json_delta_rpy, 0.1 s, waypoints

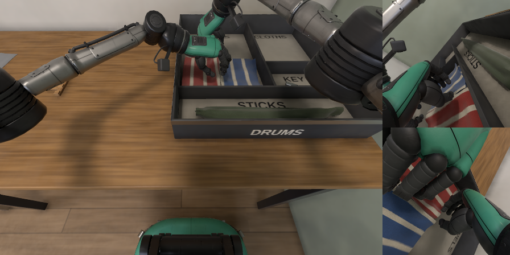R 743 -89 77, 38 -39 -84, 5 91 -40, 16, tips 15 31 124, 21 62 125, 4 62 125, -13 63 122, -28 64 109. L 602 -84 75, 17 -43 -89, 7 90 -42, 17, tips 15 -31 124, 21 -63 126, 4 -63 125, -13 -63 122, -27 -65 109. Base. Head 0 43. Camera 181 0 388, 55 0 -83, 0 -100 0

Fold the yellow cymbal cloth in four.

{"right": {"position": {"x": -4.9, "y": 2.6, "z": 30.8}, "rotation": {"roll": 2.0, "pitch": 0.4, "yaw": 0.0}, "grip": 0.18, "thumb": {"thumb_x": -0.1, "thumb_y": -0.3, "thumb_z": 0.2}, "index": {"index_x": 0.0, "index_y": 1.1, "index_z": 0.2}, "middle": {"middle_x": 0.0, "middle_y": -0.1, "middle_z": 0.0}, "ring": {"ring_x": 0.0, "ring_y": -0.8, "ring_z": 0.0}, "little": {"little_x": 0.1, "little_y": 0.1, "little_z": 0.0}}, "left": {"position": {"x": -4.1, "y": 14.3, "z": 27.8}, "rotation": {"roll": 2.3, "pitch": 0.2, "yaw": 1.2}, "grip": 0.19, "thumb": {"thumb_x": 0.1, "thumb_y": 0.0, "thumb_z": 0.0}, "index": {"index_x": -0.2, "index_y": -0.6, "index_z": 0.0}, "middle": {"middle_x": 0.0, "middle_y": -0.4, "middle_z": 0.3}, "ring": {"ring_x": -0.1, "ring_y": -0.3, "ring_z": 0.0}}, "base": {"forward": -0.1, "left": -0.2, "turn_left": 0.0}, "head": {"pan": 0.3, "tilt": 0.0}}
